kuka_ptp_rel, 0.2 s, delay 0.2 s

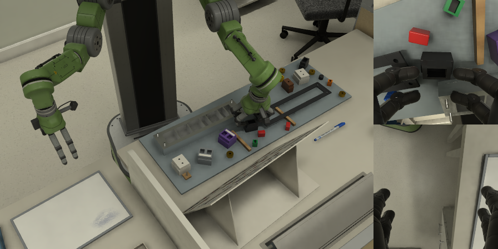R joints 35 -16 62 65 124 143 73, 407 -428 92, 0 0 -100, 97 25 0, 126, tips 18 -74 147, 18 74 147, -18 74 147, -18 -74 147. L joints 0 5 58 30 50 -136 135, 507 200 43, -25 2 -97, -10 -100 0, 42, tips 18 29 131, 18 -29 131, -18 -29 131, -18 29 131. Torso joints 687. Base. Camera 1370 -361 1129, -63 24 -74, 37 93 -2

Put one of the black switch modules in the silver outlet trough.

L: PTP_REL {A1 0.02, A2 0.05, A3 -0.08, A4 -0.01, A5 -0.04, A6 0.06, A7 -0.06}
L: GRIP(42.1)
